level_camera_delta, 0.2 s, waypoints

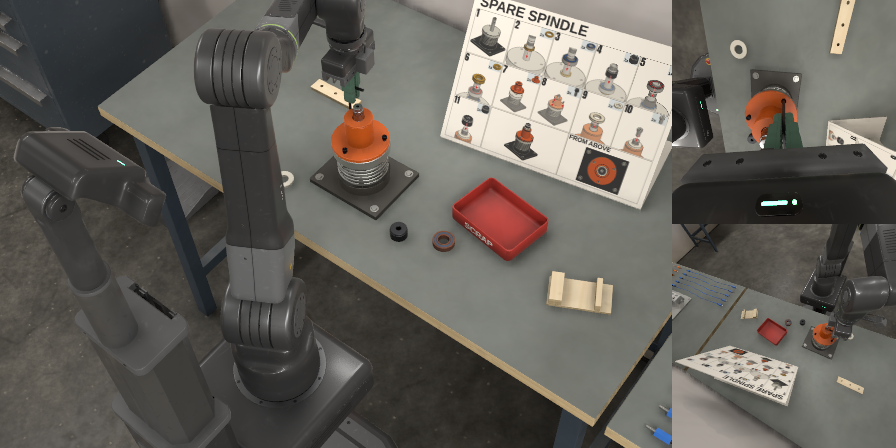R -69 1151 1219, -1 100 1, 51 -1 86, 4. Base. Camera 1349, -7 78 62, 100 9 0

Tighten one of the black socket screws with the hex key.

R498506498499558501496 B500500500
